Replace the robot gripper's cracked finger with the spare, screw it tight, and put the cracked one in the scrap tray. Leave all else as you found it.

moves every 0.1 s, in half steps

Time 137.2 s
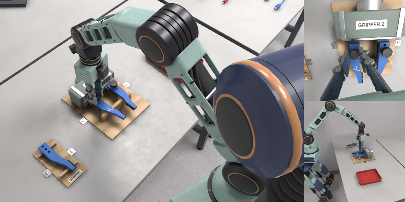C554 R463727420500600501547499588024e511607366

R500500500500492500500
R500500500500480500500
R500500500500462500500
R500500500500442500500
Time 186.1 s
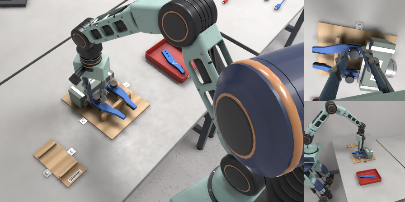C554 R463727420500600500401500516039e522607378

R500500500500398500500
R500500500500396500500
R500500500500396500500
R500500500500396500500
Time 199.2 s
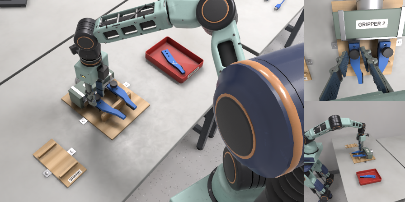C554 R463728420500600501547499588029e545628408

hold
hold
hold
R499500498500508500500
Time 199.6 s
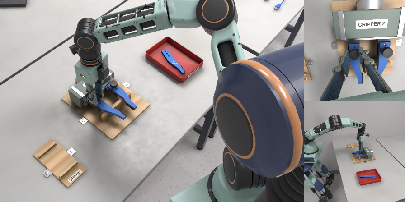C554 R463728420500600501547499588024e545628408

R501500497500520500500
R501502497500538500500
R501502497500558500500e494490492
R501502497500576500500
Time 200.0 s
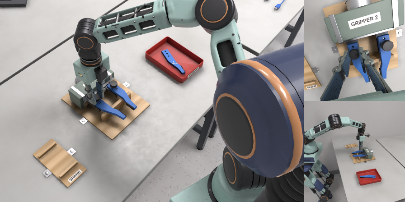C554 R463728420500600501570499572024e544626407

R499502498500592500500
R501500497500602500500
R501500497500604500500
R501500497500604500500e486478480
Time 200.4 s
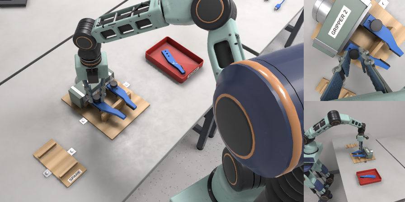C554 R463728420501600500600499507024e541621402

R501500497500604500500
R501500497500604500500
R502500499500604500500
R502500499500604500500
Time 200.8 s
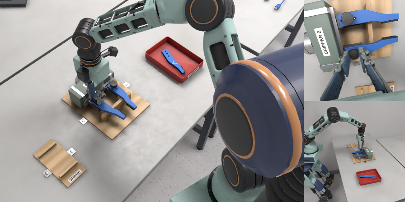C554 R463728420501600500576499435024e537616397

R502500499500604500500
R501500497500606500500e483484477
R501500497500604500500
R501500497500602500500
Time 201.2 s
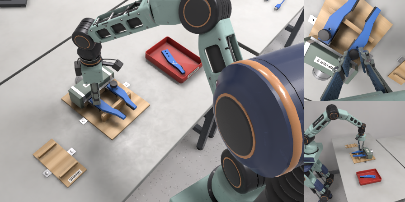C554 R463728420500600499508499400024e533613392

R502500499500604500500
R502500499500604500500
R501500497500606500500
R501500497500606500500
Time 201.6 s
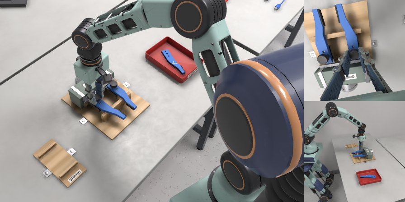C554 R463728420500600499434499425024e528610386

R501500497499602498500e483492477
R501500497499602498500
R501500497500604500500
R501500497500604500500
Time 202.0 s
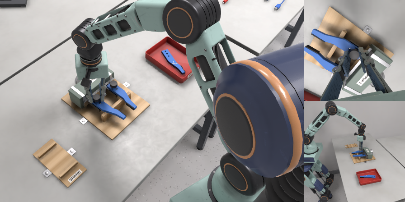C554 R463728420499600500400499492024e524608381

R501498497500604500500
R501498497500604500500
R501498497500602500500e482498480
R501498497500604500500
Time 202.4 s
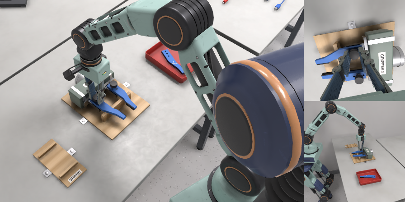C554 R463728420499600500424499565024e520607376

R501498497500604500500
R501498497500602500500
R499498498500604500500
R499498498500596500500
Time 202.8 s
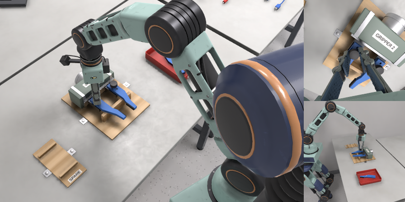C554 R463728420500600501491499600024e515607370

R499500498500586500500
R499500498500566500500
R499500498500548500500
R499500498500530500500
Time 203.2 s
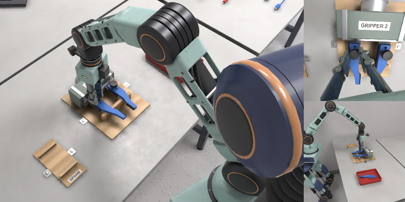C554 R463728420500600501542499591024e512607367

hold
hold
R499500498500500500515
R499500498500500500514e505500506
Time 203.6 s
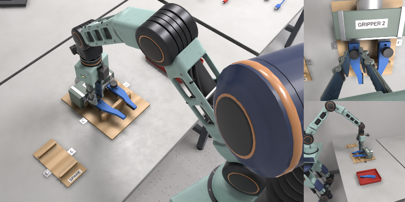C554 R463728420500600501548499588026e511607366

Re505500506
hold
R501498502500496500500
R500498500500486500500
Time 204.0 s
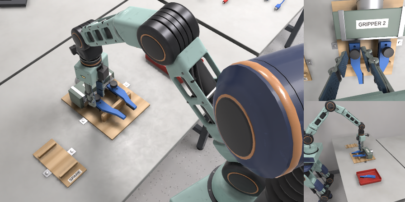C554 R463728420500600501547499588038e512607367

R500498500500472500500
R500500500500452500500
R500500500500432500500
R501500502500412500500
